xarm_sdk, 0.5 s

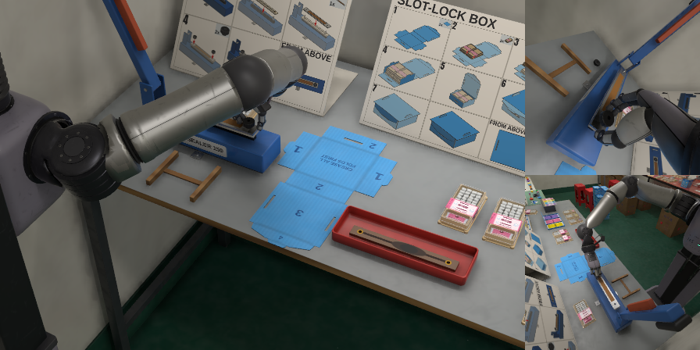R 545 -172 97, 0 -1 -100, 12 99 -1, 35, tips 13 15 104, 20 63 105, 5 63 105, -8 34 55. Camera -685 -938 1239, 64 38 -67, 49 -87 -3
arm.set_servo_cartesian([544.8, -171.5, 96.6, -179.4, 0.3, 173.0])
arm.set_gripper_position(369)
arm.move_thumb(12.9, 15.4, 104.1)
arm.move_index(20.0, 62.9, 105.2)
arm.move_middle(5.4, 63.0, 104.6)
arm.move_ring(-8.5, 33.6, 55.2)

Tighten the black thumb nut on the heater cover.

arm.set_servo_cartesian([543.4, -169.9, 96.2, -179.8, 0.1, 230.9])
arm.set_gripper_position(366)
arm.move_thumb(12.7, 15.3, 104.1)
arm.move_index(20.0, 63.0, 105.2)
arm.move_middle(5.4, 63.1, 104.5)
arm.move_ring(-8.5, 33.4, 55.3)
